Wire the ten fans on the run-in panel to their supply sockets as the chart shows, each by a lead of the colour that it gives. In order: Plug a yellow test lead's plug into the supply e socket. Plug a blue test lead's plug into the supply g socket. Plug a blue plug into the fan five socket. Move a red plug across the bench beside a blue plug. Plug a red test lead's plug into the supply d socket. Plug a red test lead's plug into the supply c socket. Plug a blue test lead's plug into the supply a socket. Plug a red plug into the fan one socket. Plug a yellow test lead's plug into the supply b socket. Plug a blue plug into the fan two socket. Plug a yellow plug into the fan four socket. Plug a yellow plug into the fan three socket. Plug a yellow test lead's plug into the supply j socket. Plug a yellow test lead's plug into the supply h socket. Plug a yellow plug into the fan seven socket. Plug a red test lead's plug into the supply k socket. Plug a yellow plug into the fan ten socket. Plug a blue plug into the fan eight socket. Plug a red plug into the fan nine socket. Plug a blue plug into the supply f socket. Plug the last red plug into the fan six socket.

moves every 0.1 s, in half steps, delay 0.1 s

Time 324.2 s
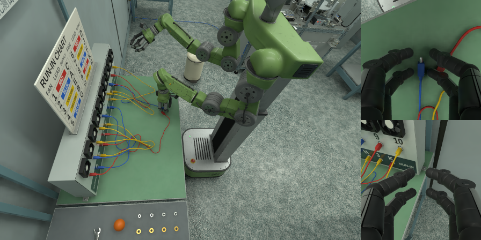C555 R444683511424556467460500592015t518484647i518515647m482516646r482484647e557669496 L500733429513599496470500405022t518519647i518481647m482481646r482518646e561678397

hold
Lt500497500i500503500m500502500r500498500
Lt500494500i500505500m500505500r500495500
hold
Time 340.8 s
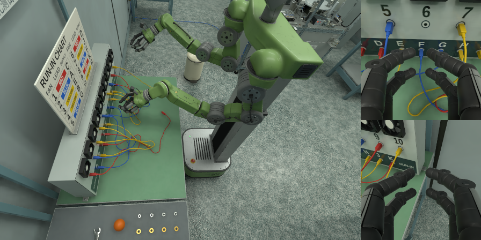C555 R444683511424556467460500592015t518484647i518515647m482516646r482484647e557669496 L442700403416555494493500600015t518516646i518484646m482484647r482516647e567686389

L520470502499512496500
L542452507498522493500
L570444512499530491500
L591454517499536491500e553492485
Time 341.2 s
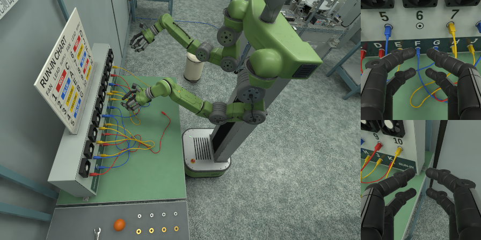C555 R444683511424556467460500592015t518484647i518515647m482516646r482484647e557669496 L450692405419558505507501600016t518516646i518484646m482484647r482516647e572684387

Re497500501 L607474522499536491500e566508485
L614492524500534494500e580510486
Re500498500 L618500525501534496500e589510484
Re500498500 L618506525501534496500e584522487
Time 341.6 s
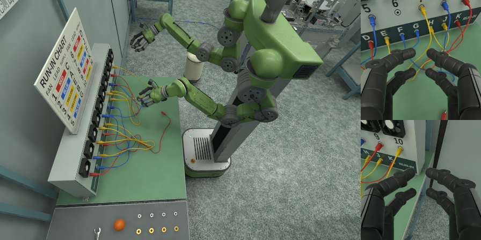C555 R444683511424556467460500592015t518484647i518515647m482516646r482484647e557669496 L471689409424561522529501596016t518516646i518484646m482484647r482516647e584685384

Re498498499 L616516525503534499500e581538490
Re500500500 L605538521502532501500e580546492
Re498500499 L581574516502524501500e578546493
Re500500500 L553606511503516499500e573536494
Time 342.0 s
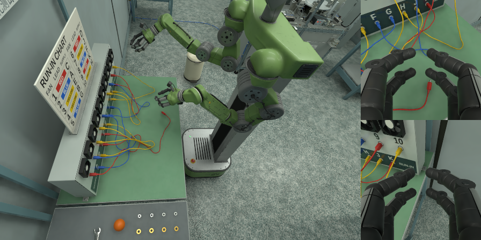C555 R444683511424556467460500592015t518484647i518515647m482516646r482484647e556669496 L495697415431560540551501586016t518516646i518484646m482484647r482516647e606694381

Re500500500 L534620507e563522495
L522614503500504500500
L516594503500504500500
L510564501
